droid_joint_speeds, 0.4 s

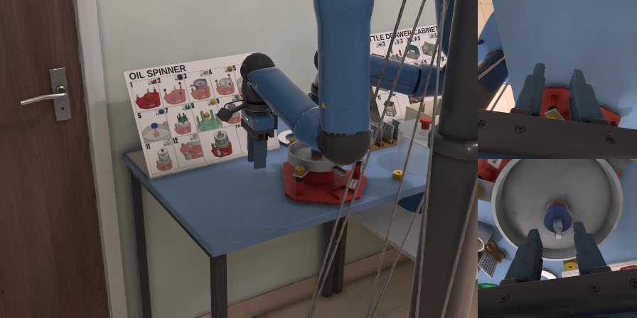R joints -35 -20 123 -8 -98 56, 299 -96 123, 14 -6 -99, 38 92 0, 39. L joints -20 -15 121 0 -107 -101, 323 127 132, 0 0 -100, 86 -51 0, 32. Torso joints 796. Base. Camera -515 1176 749, 59 -69 -42, -76 -65 -1

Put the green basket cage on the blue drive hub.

[1.02, 0.20, -0.10, 0.09, -0.12, -0.27, 0.51, 0.00, 0.00, 0.00, 0.00, 0.00, 0.00, 0.66, 0.000, 0.000, 0.000, 0.000]
